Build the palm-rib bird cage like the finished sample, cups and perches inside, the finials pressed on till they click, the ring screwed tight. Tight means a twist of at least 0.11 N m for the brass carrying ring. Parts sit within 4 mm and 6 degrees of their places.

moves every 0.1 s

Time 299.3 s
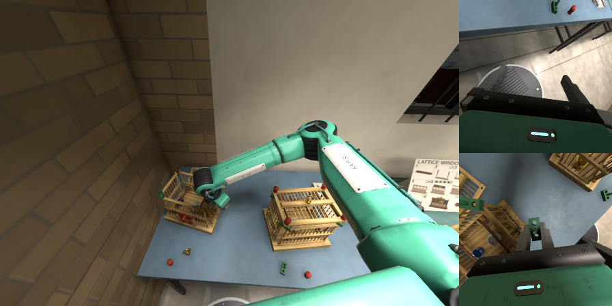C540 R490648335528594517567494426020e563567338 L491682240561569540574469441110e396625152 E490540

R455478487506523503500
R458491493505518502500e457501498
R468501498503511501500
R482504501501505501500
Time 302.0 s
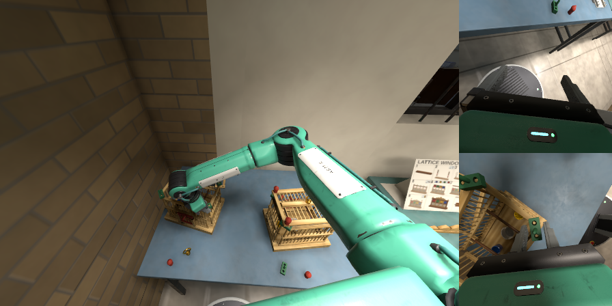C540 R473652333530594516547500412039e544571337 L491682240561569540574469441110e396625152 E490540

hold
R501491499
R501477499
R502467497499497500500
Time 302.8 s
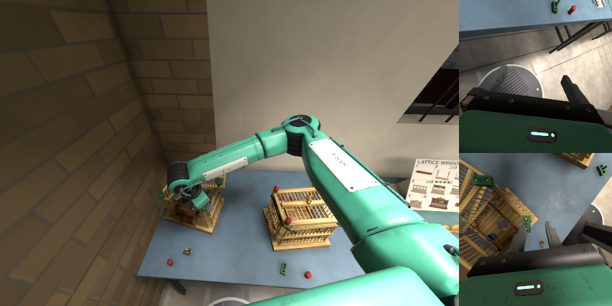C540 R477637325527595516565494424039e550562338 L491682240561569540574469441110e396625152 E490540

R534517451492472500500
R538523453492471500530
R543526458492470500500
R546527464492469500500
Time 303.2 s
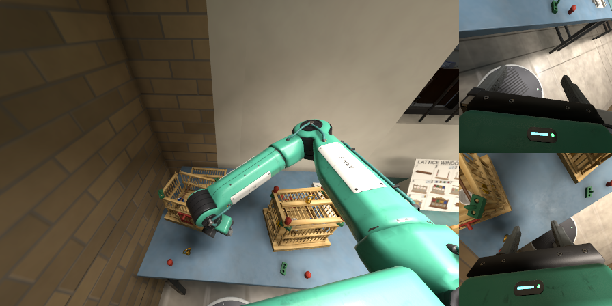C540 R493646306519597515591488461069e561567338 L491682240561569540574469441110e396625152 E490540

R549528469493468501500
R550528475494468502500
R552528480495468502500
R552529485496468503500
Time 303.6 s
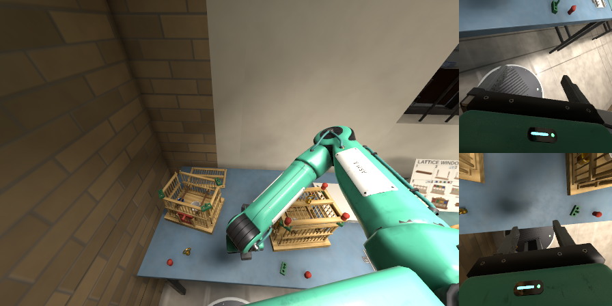C540 R515659295509599514599489510069e581571335 L491682240561569540574469441110e396625152 E490540

R551531487496467504500e571517473
R550533490497467504500e585529457
R552535492499468504500e589526444
R551535494501468505500e582516435
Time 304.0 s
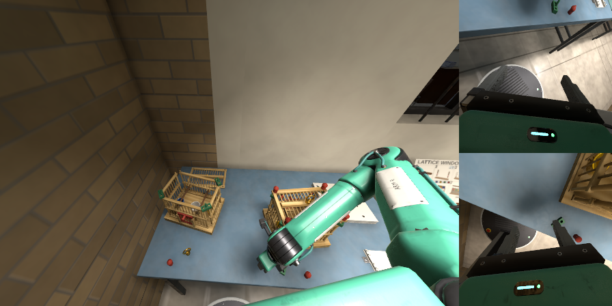C540 R536674290497599510582497556069e615580318 L491683240561569540574469441110e395625152 E490540

R549536495502468505500e571508432
R541533497502473504500e551504441
R530527498502480503500e532503457
R517517499501488502500e516503475
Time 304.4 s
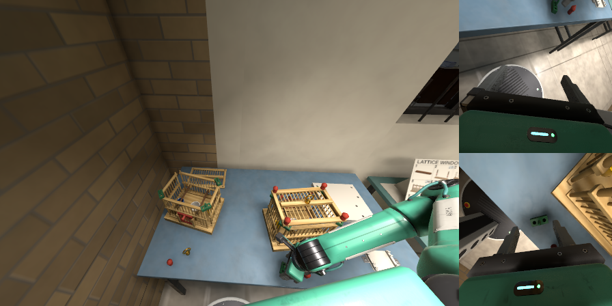C540 R554689289486599509554500584069e637583293 L491683240561569540574469441110e395625153 E490540

R507507500
hold
hold
hold
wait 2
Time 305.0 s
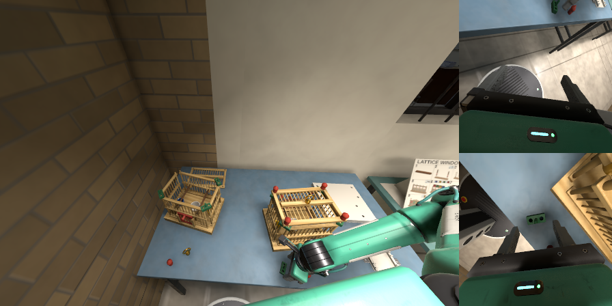C540 R556691289485598509550500586069e639583290 L491683240561569540574469441110e395625152 E490540

R497499499
hold
hold
hold
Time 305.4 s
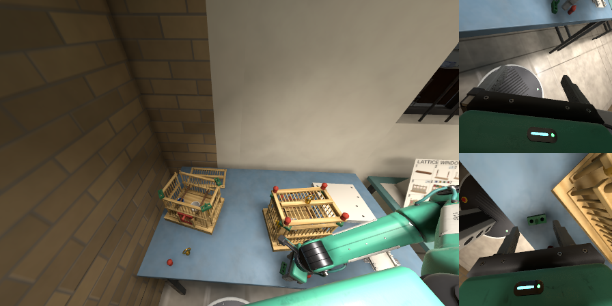C540 R555691289485598509550500586069e639583290 L491683240561569540574469441110e395625152 E490540

R498510502e497509500
R497521504500499500500e495517500
R496524503e494520499
R496521502e495519497
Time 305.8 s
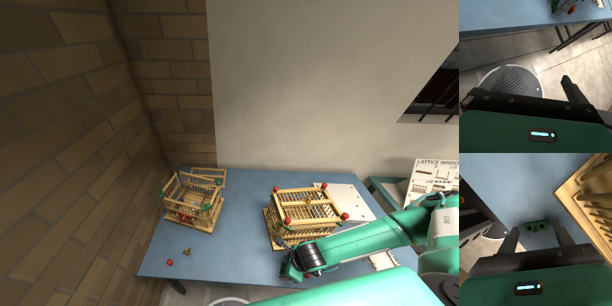C540 R554700290485598508550501587069e637589290 L491683240561569540574469441110e395625152 E490540

R498512500
hold
hold
R499499499501500500460
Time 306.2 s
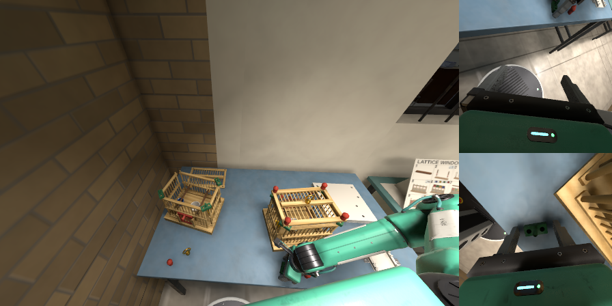C540 R554702291485598508550500587069e636592290 L491683240561569540574469441110e395625152 E490540

R499499499501500500460
R500499499500500500460
R500499499500500500460
R499498500500500500490
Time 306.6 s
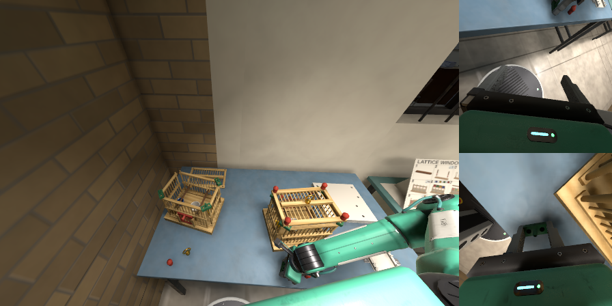C540 R554701291485598509550500587043e637592290 L491683240561569540574469441110e395625152 E490540

R499488500500500500490
R500477500500500500490
R500474499
R499477499
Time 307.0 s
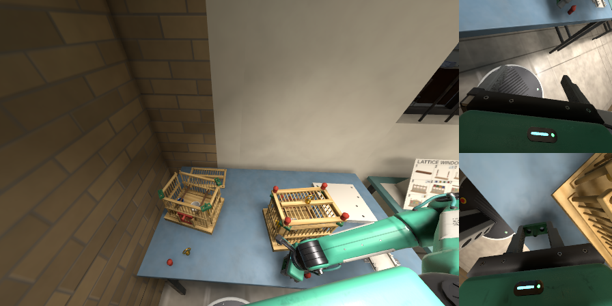C540 R554692291484598509550500587043e639588288 L491683240561569540574469441110e395625152 E490540

R499486499
hold
hold
hold
R496492500500507499500
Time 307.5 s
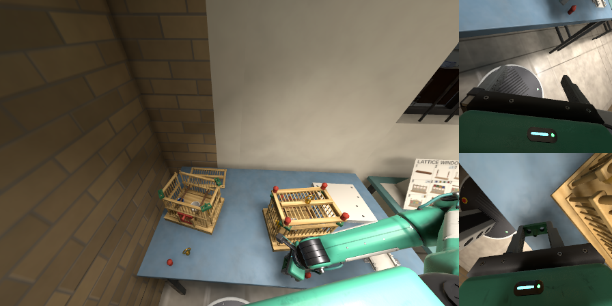C540 R554690291485598509550500587043e640586287 L491683240561569540574469441110e395625152 E490540

R490484500500514499500
R476474500500518499500
R462467500500519500500
R453465501500517500500
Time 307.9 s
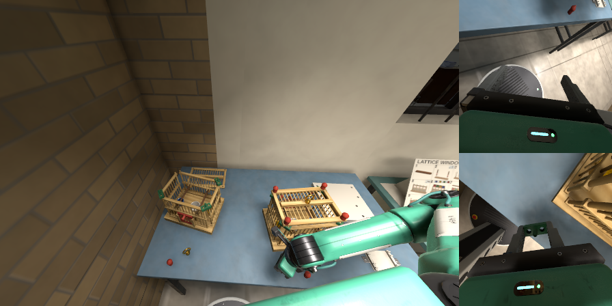C540 R544680291488599512570500572043e636590292 L491683240561569540574469441110e395625153 E490540

R449465502500514500500e459521539
R448465504500511500500e451519542
R448466505500509500500e447516541
R447467506500508500500
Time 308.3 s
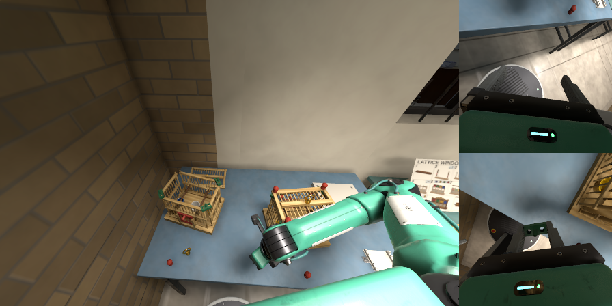C540 R522665293491599514581500558043e616599310 L491683240561569540574469441110e395625152 E490540

R448468508500506500500
R448468511501505501500
R448469515501505501500
R449472520500504500500
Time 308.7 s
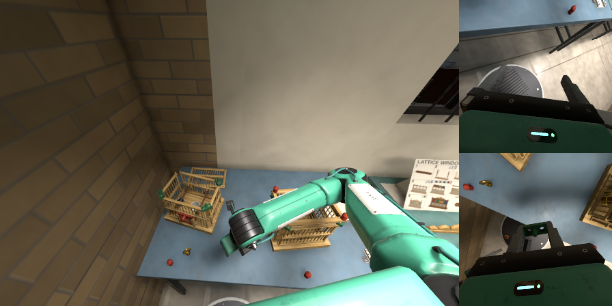C540 R499651298492598515586500551043e590601324 L491683240561569540574469441110e396625152 E490540

R451474525500503500500
R454477531500503501500
R456481536
R458486541
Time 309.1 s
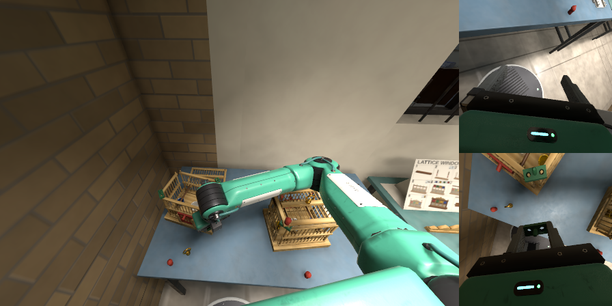C540 R479641312492599514588500547043e571595331 L491683240561569540574469441110e396625152 E490540

R460490544501500500500e470492506
R462493547
R464497549
R466500550
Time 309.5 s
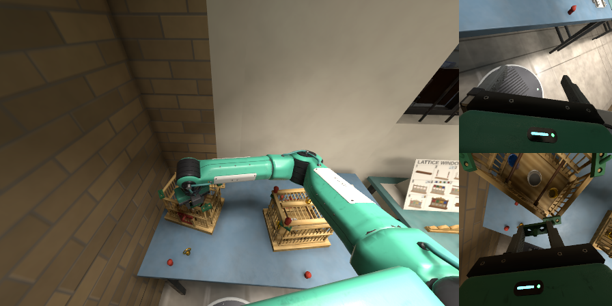C540 R461638333493599514588500547043e557591334 L491683240561569540574469441110e396625152 E490540

R468503551502500501500
R469505552
R469506552
R470507552e462498494
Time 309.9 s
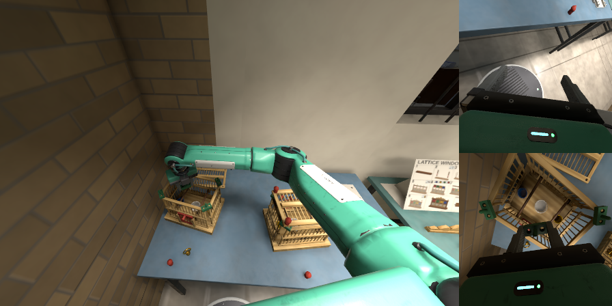C540 R446640355492599514588500547043e543587334 L491683240561569540574469441110e396625152 E490540

R471508553
R473509550
R475509547502500500500
R480510538
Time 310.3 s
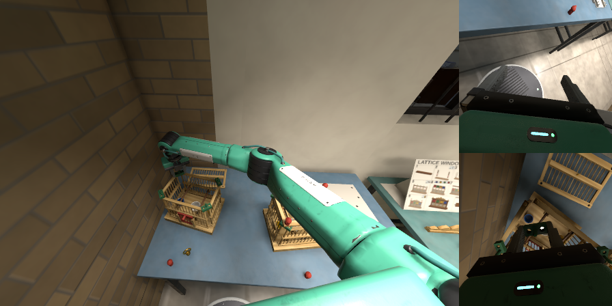C540 R434644377492599514588501547043e522584329 L491683240561569540574469441110e396625152 E490540

R487509528
R495506516
hold
hold
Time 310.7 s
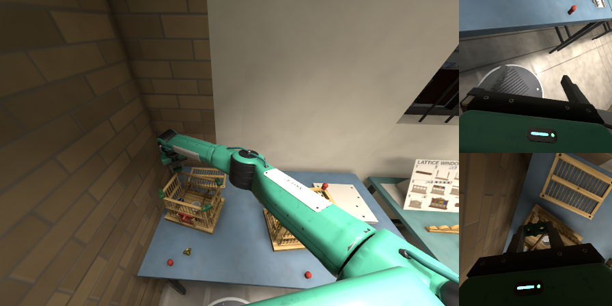C540 R430647385492599515588500547043e511583324 L491683240561569540574469441110e397625152 E490540

hold
hold
hold
R502499499
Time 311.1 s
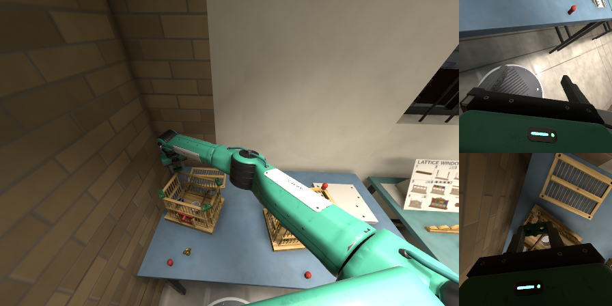C540 R430647385492599515588500547043e511583324 L491683240561569540574469441110e396625152 E490540

R503499499
hold
hold
R502499499
hold
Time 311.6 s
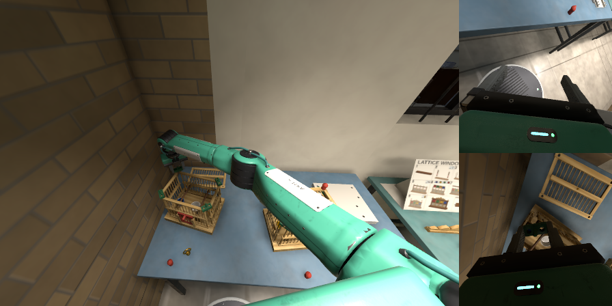C540 R430647385492599515588500547043e511583324 L491683240561569540574469441110e396625152 E490540

R501499499
R499500498
R497502497
R499505497500499500500
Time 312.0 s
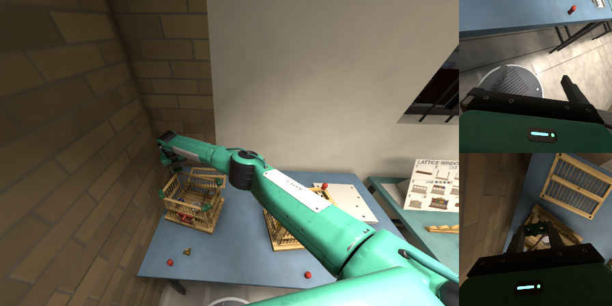C540 R429648385492599515588500547043e510583324 L491683240561569540574469441110e396625152 E490540

R500508498
R502509499
R502511499
hold
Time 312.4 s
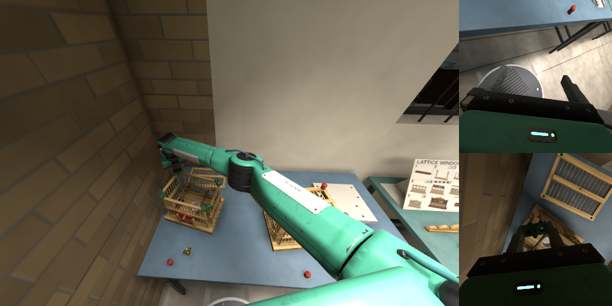C540 R428650385491598516588500548044e509584324 L491683240561569540574469441110e396625153 E490540

hold
hold
hold
R502498499
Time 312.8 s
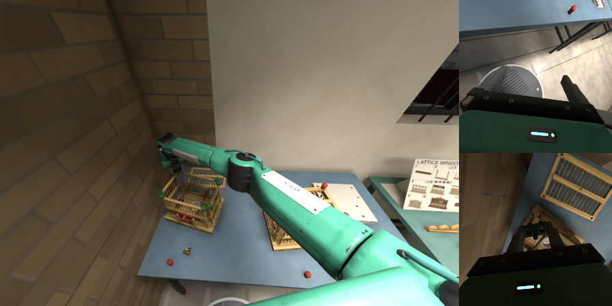C540 R428650385492598516588500548043e509584323 L491683240561569540574469441110e396625153 E490540

R502490499
R501489500
hold
hold
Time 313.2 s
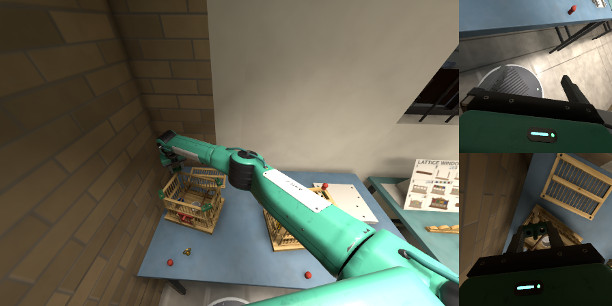C540 R429647385492599515588500548043e510583324 L491683240561569540574469441110e396625152 E490540

hold
R509491492499502499500
R518484485497504499500
R532484478496505499500
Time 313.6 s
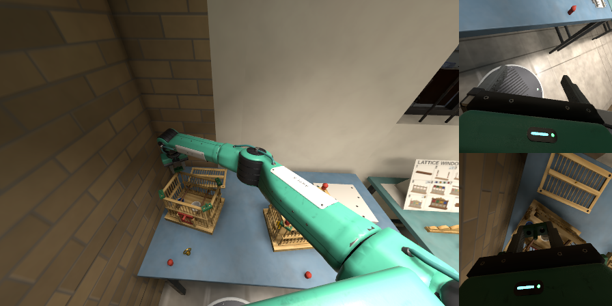C540 R434643380494599513590500544043e517583327 L491683240561569540574469441110e397625152 E490540

R543487471495505498500e554508519
R547491466495505498500
R544494465496506498500
R533495470496505498500
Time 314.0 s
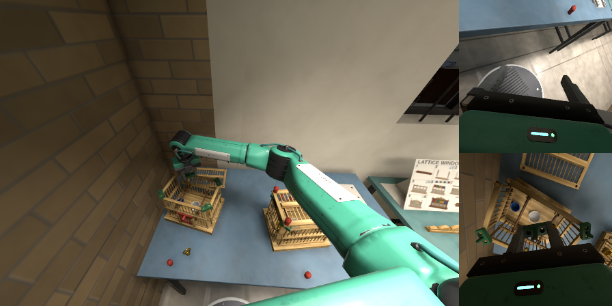C540 R452640366497600509593499537043e540586334 L491683240561569540574469441110e396625152 E490540

R522496477496504498500
R511497487
hold
hold
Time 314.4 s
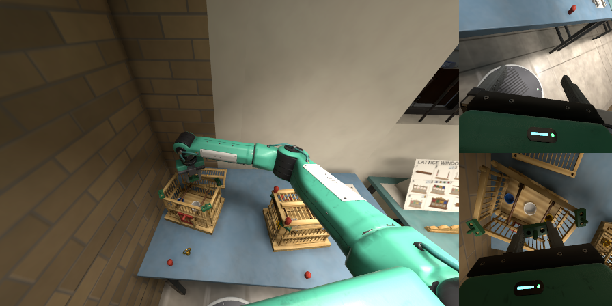C540 R456639362499600506594499534043e547587334 L491683240561569540574469441110e396625152 E490540

hold
B501500501
B508499506
B522499516
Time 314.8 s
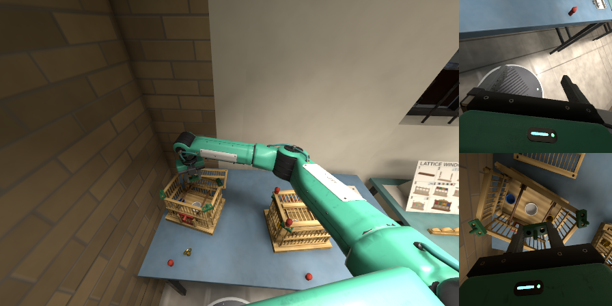C540 R456638363499600506594499535043e547587335 L491683241561569540574469441110e395625153 E490540

B536498525
B545498532
B549498535
B546498533
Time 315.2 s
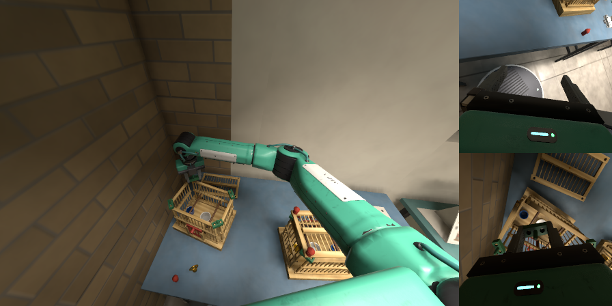C540 R456640362499600505594499535043e548586330 L491683239561569540574469441110e395625150 E490540

B538498527
B524498518
hold
hold
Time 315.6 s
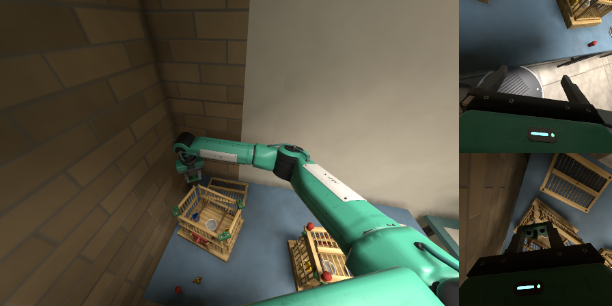C540 R456639361499600506594499535043e547586333 L491682238561569540574469441110e396624150 E490540

hold
hold
hold
hold
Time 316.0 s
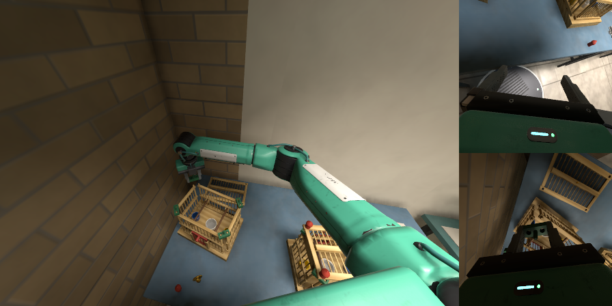C540 R456639362499600506594499535043e547587334 L491683240561569540574469441110e396625152 E490540

hold
hold
hold
hold
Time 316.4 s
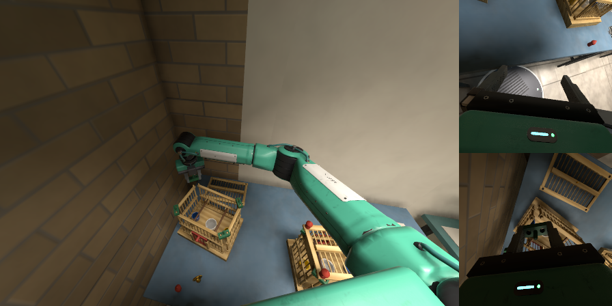C540 R456639362499600506594499535043e547587335 L491683240561569540574469441110e396625152 E490540

R501506500
R502512500
R502514500
R502513501
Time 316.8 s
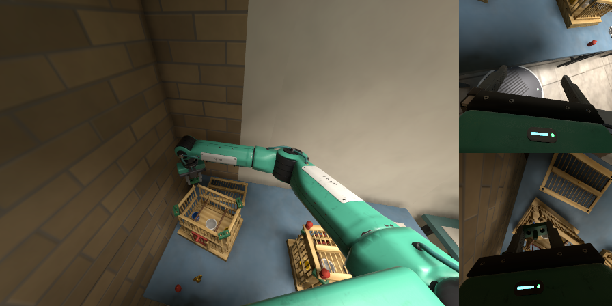C540 R456644362499600506594499535043e547589334 L491683240561569540574469441110e396625152 E490540

R502513501
R502512500
R502508499
hold
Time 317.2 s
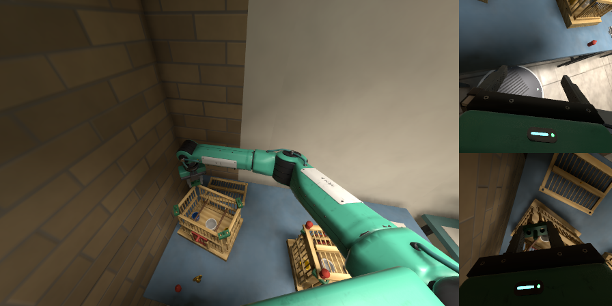C540 R457649363499600506594499534043e547591333 L491683240561569540574469441110e396625152 E490540

hold
hold
hold
hold
R500498500
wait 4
R502500499
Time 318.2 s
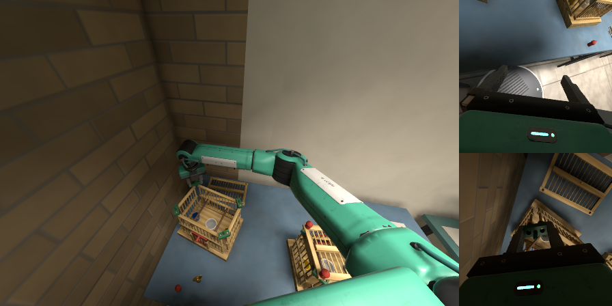C540 R457649363499600506594499534043e547591333 L491683240561569540574469441110e396625152 E490540

R502503498
R501507498
R501509499
R501508500
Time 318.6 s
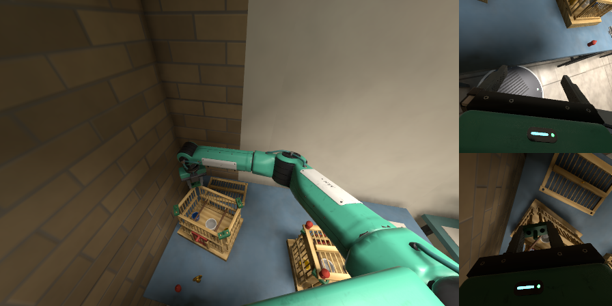C540 R457652363499600506594499534043e547592333 L491683240561569540574469441110e396625152 E490540

R501504500
hold
hold
R501502499500500499517
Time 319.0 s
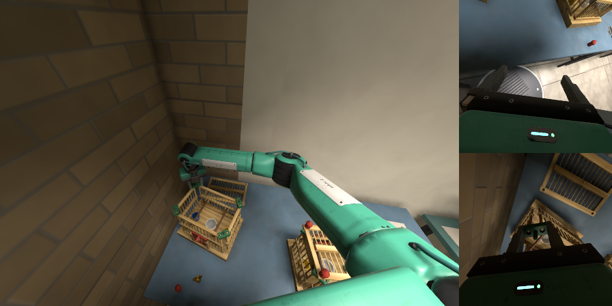C540 R456652363498600505594500534043e547592333 L491683240561569540574469441110e396625152 E490540

hold
hold
hold
R501495498
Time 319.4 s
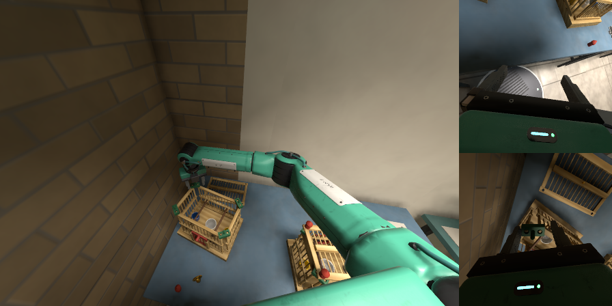C540 R457652363499600505594499534060e546592333 L491683240561569540574469441110e396625152 E490540

R501482498
R501472499501502500500
R501473499500504501500
R502478500499510501500
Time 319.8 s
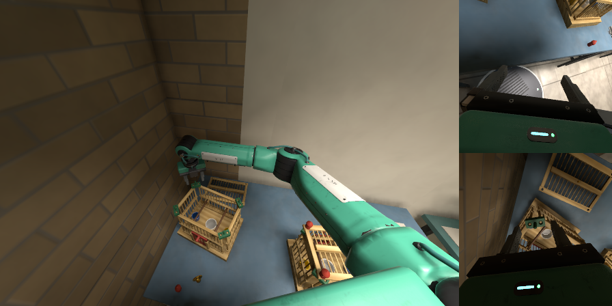C540 R457642363498600506595500530060e547588334 L491683240561569540574469441110e396625152 E490540

R502482504499519501500
R504490509499527501500e497502499
R506499514499531501500
R510508517499533501500
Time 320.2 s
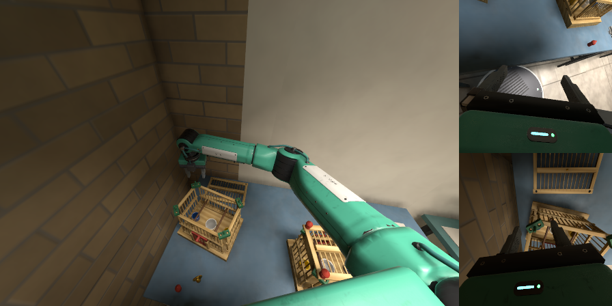C540 R459640368499600504599501489060e547588334 L491683240561569540574469441110e396625152 E490540

R514515520499533502500
R518520520499534502480
R522523518499534501500
R525524516499533501500
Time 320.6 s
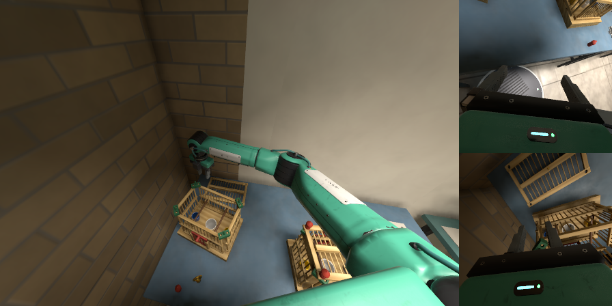C540 R466649376500600502580502441040e549593333 L491683240561569540574469441110e396625152 E490540

R528527515499533501500
R532530515500533501500
R534533515500534501500e517521492
R534537515500533501500
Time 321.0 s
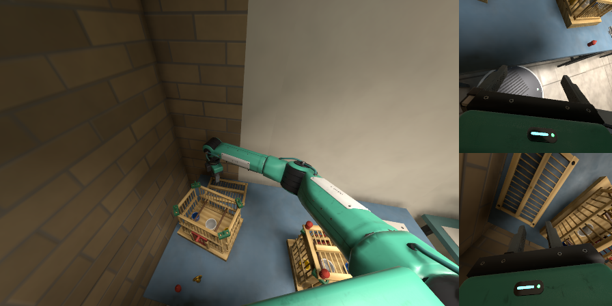C540 R480663383499600501540501409040e556600330 L491683240561569540574469441110e396625152 E490540

R534542515500533500500
R532545514500533500500
R527547512500532500500
R519542509500528500500
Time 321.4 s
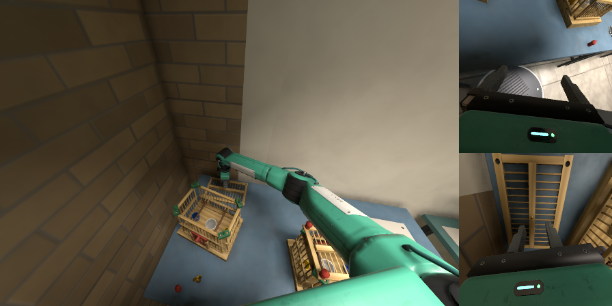C540 R493683390500600500492500400040e558609326 L491683240561569540574469441110e396625152 E490540

R509532504500522500500
R503519500500514500500
R501507499
hold
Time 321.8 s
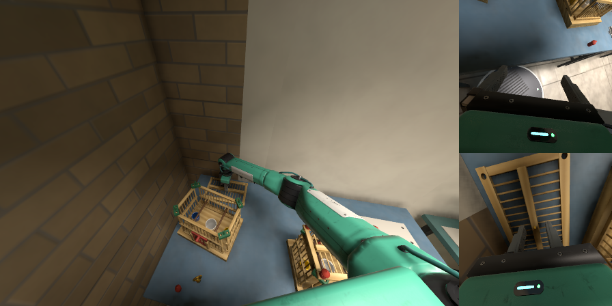C540 R494691390500600499475499403040e555612324 L491683240561569540574469441110e396625152 E490540

hold
hold
R497508502501499500500
R495517504
R496520502500499500500
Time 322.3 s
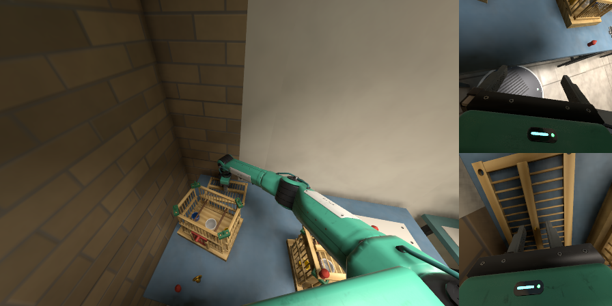C540 R493695391500600500476500403040e550613324 L491683240561569540574469441110e396625152 E490540

R499517500
R500510499
hold
R501499499501500500460
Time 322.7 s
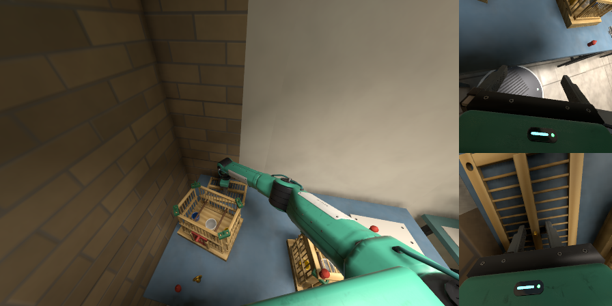C540 R492700392500600500476500403040e546613323 L491683240561569540574469441110e396625152 E490540

hold
hold
hold
R501497500
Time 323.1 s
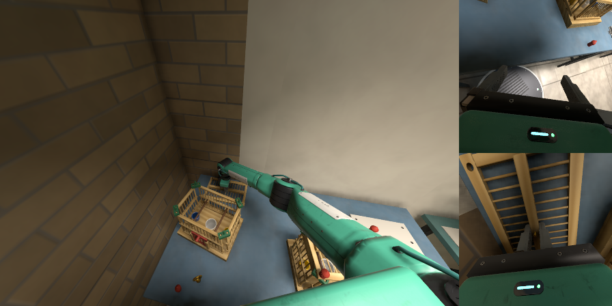C540 R492700392500600500476500403016e547614322 L491683240561569540574469441110e396625152 E490540

R501488500
R500477500
R500473499
R501475499
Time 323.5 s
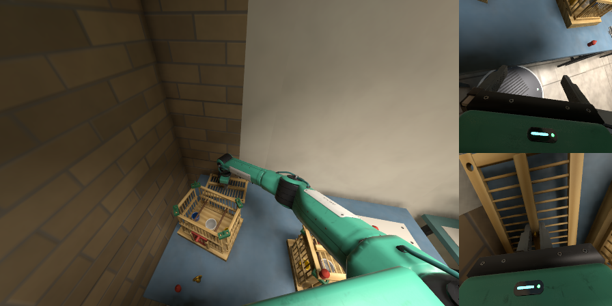C540 R492691392500600501476501403016e552612324 L491683240561569540574469441110e396625152 E490540

R500485499
hold
R500499499
hold
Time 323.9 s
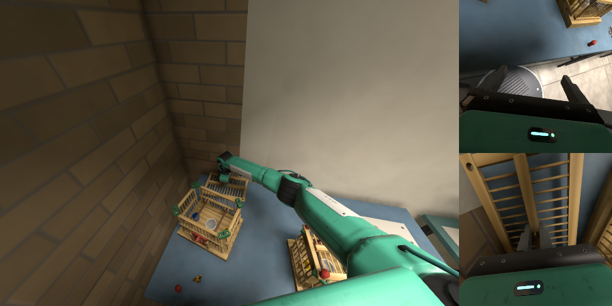C540 R493689392500600500476500403016e553611325 L491683240561569540574469441110e396625152 E490540

R501496499
R503485497
R506472494500501501500e520498502
R512459489499502501500
